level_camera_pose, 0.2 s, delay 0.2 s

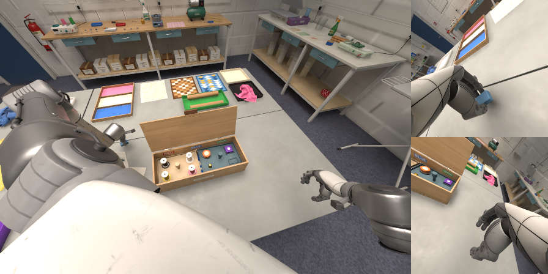R 426 577 167, -1 100 -7, 1 7 100, 51, tips 13 17 134, 25 85 135, 6 85 135, -11 43 71. L -562 772 540, -11 99 -10, 62 -1 -79, 22, tips 15 -31 134, 26 -69 136, 7 -69 135, -11 -47 60. Base. Head 30 53. Camera 827, 0 80 60, 100 0 0
R607644292499600493501507600051t500500500i500500500m500500500r500500500 L360693385489599490562499421022t500500500i500500500m500500500r500500500 B500500500 E500500

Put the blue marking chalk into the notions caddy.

L359677386489599490562499421007t500490498i499505498m500504498
